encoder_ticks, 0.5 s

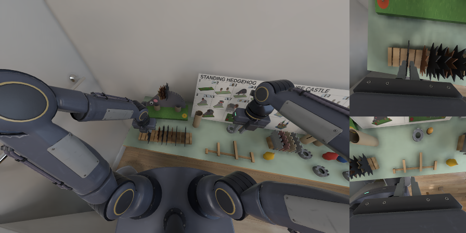R joints -20 -12 -18 119 -24 75 21, 294 -283 226, 0 0 -100, -19 -98 0, 16. L joints -22 21 -9 126 -32 34 35, 372 150 85, 14 -1 -99, -8 -100 0, 9. Torso joints 479. Base. Head 0 54. Camera 44 -1 682, 58 0 -81, 0 -100 0
1815,1917,1846,3403,1772,2896,2289,16,1801,2283,1951,3486,1680,2437,2445,9,479,0,0,2048,2047,2668

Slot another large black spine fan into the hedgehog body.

1815,1917,1845,3403,1772,2896,2289,16,1795,2234,1970,3467,1711,2507,2420,0,479,0,0,2048,2046,2667
